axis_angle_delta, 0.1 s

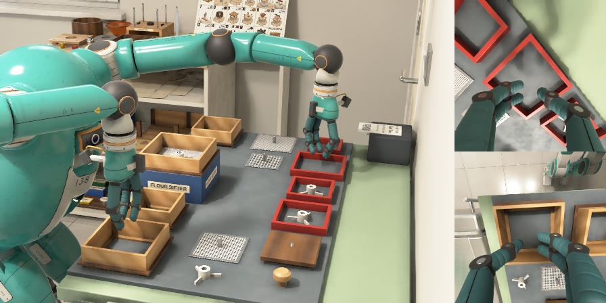R 369 -319 92, 0 0 -100, 0 100 0, 22, tips 0 -20 145, 12 19 147, -12 19 146. L 686 203 64, 0 0 -100, 71 -71 0, 21, tips 0 20 146, 12 -19 147, -12 -19 146. Base. Camera 832 -1354 688, -23 90 -38, 97 25 1

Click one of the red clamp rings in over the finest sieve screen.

right position: 0.0 0.0 0.0; gripper: 2.2; thumb: 0.0 0.0 0.0; index: 0.0 0.0 0.0; middle: 0.0 0.0 0.0
left position: 0.0 0.0 -0.1; gripper: 4.0; thumb: 0.0 1.2 0.0; index: 0.0 -1.2 0.0; middle: 0.0 -1.2 0.0
